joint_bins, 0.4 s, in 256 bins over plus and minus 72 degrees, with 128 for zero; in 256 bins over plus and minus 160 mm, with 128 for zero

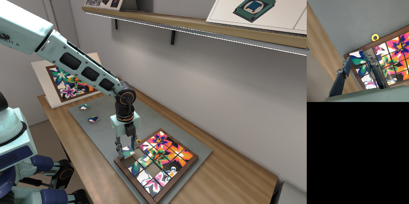R joints 70 36 37 109 -30 45 -97, 383 -304 72, 0 0 -100, 99 -17 0, 48. Torso joints 330. Base. Camera 163 -657 598, 59 58 -56, 72 -69 6

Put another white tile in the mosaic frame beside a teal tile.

133 131 129 127 124 127 111 72 128 128 128 128
